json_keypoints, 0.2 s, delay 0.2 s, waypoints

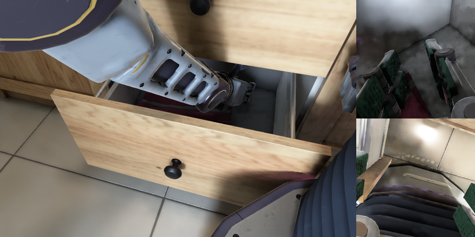R 347 53 346, 0 0 -100, 0 -100 0, 112. L 561 263 143, 74 -30 -60, -34 -94 5, 35. Camera 26 261 616, 62 21 -75, 29 -96 -2
{"right": {"points": [347.7, 53.6, 465.7, 347.3, 119.3, 345.6, 347.3, -12.7, 345.9]}, "left": {"points": [471.8, 298.0, 214.9, 551.5, 236.7, 143.9, 569.9, 288.3, 141.2]}}

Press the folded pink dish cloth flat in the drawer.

{"right": {"points": [347.4, 53.6, 465.8, 347.2, 119.4, 345.8, 347.2, -12.6, 345.9]}, "left": {"points": [454.7, 278.9, 234.8, 537.9, 243.0, 151.5, 542.0, 297.6, 150.1]}}
